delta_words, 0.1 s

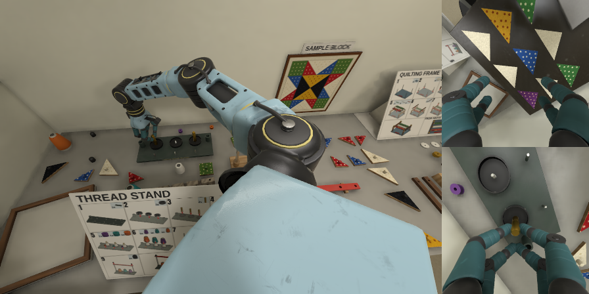R -310 562 496, 0 100 0, -31 0 -95, 7, tips 18 -11 130, 19 12 130, -19 5 130, -19 -4 130. L -480 318 -189, 0 100 0, -55 0 -83, 80, tips 18 48 131, 19 -48 131, -19 -49 131, -19 48 131. Base. Head -64 52. Camera 631, 0 79 61, 100 0 0

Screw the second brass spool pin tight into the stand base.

R right 2 away 4 cw 13 close 7t500524486i500466476m500466473r500535472 L right 0 open 1t500500500i500500500m500500500r500500500 B500500500
